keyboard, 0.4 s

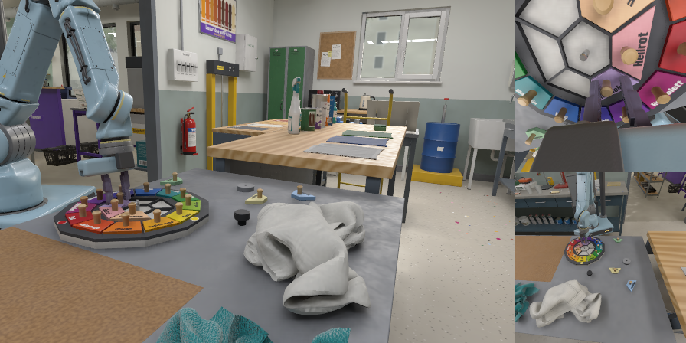R -288 224 697, 13 99 -11, -69 2 -73, 25. Base. Camera 268, 1 23 97, 100 -3 0

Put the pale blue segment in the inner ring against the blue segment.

> d1 r2 w1 x1
